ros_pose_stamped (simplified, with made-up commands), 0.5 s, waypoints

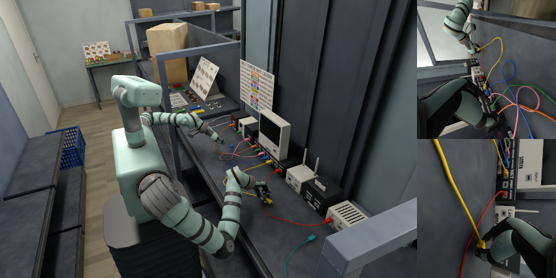R 485 -144 25, 27 -59 -77, 91 42 0, 4, tips 13 27 104, 15 50 105, 5 38 53. L 436 261 115, 67 18 -72, -25 97 1, 14, tips 13 -20 104, 13 -58 105, 5 -36 62. Base. Camera -6 -838 882, 27 80 -53, 93 -36 -7
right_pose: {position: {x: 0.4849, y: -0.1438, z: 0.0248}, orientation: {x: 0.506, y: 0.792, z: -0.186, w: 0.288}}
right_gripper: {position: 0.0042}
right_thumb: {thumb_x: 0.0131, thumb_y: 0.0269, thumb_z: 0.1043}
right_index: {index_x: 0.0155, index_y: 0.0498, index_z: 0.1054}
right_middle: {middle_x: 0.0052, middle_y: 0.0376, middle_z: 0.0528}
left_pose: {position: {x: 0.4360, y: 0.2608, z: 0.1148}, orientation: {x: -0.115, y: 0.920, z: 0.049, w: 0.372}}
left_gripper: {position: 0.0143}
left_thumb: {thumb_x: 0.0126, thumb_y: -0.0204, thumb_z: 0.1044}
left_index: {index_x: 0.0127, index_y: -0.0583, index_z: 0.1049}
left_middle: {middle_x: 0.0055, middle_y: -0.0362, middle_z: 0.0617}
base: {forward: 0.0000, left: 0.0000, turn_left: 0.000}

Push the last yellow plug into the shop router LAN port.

right_pose: {position: {x: 0.5090, y: -0.1251, z: 0.0647}, orientation: {x: 0.344, y: 0.875, z: -0.124, w: 0.317}}
right_gripper: {position: 0.0000}
right_thumb: {thumb_x: 0.0161, thumb_y: 0.0439, thumb_z: 0.0983}
right_index: {index_x: 0.0163, index_y: 0.0342, index_z: 0.0990}
right_middle: {middle_x: 0.0052, middle_y: 0.0376, middle_z: 0.0527}
left_pose: {position: {x: 0.4358, y: 0.2605, z: 0.1149}, orientation: {x: -0.115, y: 0.920, z: 0.050, w: 0.373}}
left_gripper: {position: 0.0141}
left_thumb: {thumb_x: 0.0124, thumb_y: -0.0204, thumb_z: 0.1044}
left_index: {index_x: 0.0126, index_y: -0.0578, index_z: 0.1049}
left_middle: {middle_x: 0.0054, middle_y: -0.0366, middle_z: 0.0617}
